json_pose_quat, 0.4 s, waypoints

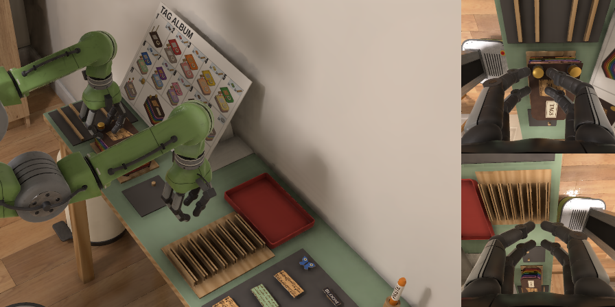R 475 -203 159, 0 0 -100, -100 -7 0, 8, tips 19 -12 146, 18 12 146, -18 12 147, -18 -12 147. L 458 203 77, 0 0 -100, 100 3 0, 24, tips 18 20 146, 18 -20 146, -18 -20 146, -18 20 147. Base. Camera -11 -1001 1239, 43 58 -70, 84 -53 8
{"right": {"position": [0.475, -0.203, 0.159], "rotation": [0.002, -0.731, 0.683, 0.001], "gripper": 0.008, "thumb": [0.019, -0.012, 0.146], "index": [0.018, 0.012, 0.146], "middle": [-0.018, 0.012, 0.147], "ring": [-0.018, -0.012, 0.147]}, "left": {"position": [0.458, 0.203, 0.077], "rotation": [0.002, 0.696, 0.718, -0.001], "gripper": 0.024, "thumb": [0.018, 0.020, 0.146], "index": [0.018, -0.020, 0.146], "middle": [-0.018, -0.020, 0.146], "ring": [-0.018, 0.020, 0.147]}, "base": [0.000, 0.000, 0.000]}

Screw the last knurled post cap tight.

{"right": {"rotation": [0.002, -0.731, 0.683, 0.002]}, "left": {"position": [0.472, 0.209, 0.078], "rotation": [0.001, 0.321, 0.947, 0.000], "thumb": [0.018, 0.019, 0.146], "index": [0.018, -0.020, 0.147], "ring": [-0.018, 0.019, 0.147]}}
